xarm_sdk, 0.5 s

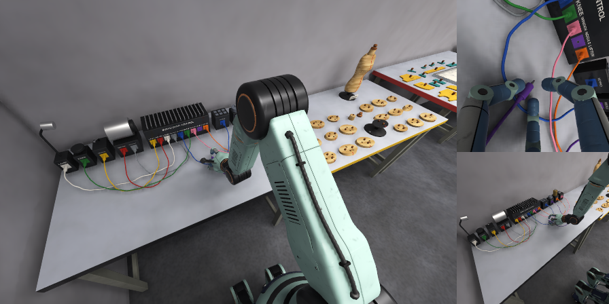R 587 44 22, 83 12 -55, 39 -82 42, 27, tips 0 -21 147, 20 11 147, -18 11 147. Base. Camera 47 181 681, 62 -24 -75, -37 -93 0
arm.set_servo_cartesian([586.6, 44.3, 22.1, 142.6, -46.5, 54.5])
arm.set_gripper_position(162)
arm.move_thumb(0.0, -21.1, 146.7)
arm.move_index(19.7, 11.3, 146.9)
arm.move_middle(-17.8, 10.8, 146.7)
base.move(0.0, 0.0, 0.0)

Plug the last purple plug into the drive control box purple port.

arm.set_servo_cartesian([586.7, 44.4, 22.1, 142.6, -46.6, 54.5])
arm.set_gripper_position(105)
arm.move_thumb(0.0, -13.2, 146.7)
arm.move_index(19.8, 10.7, 147.1)
arm.move_middle(-11.8, 6.8, 146.7)
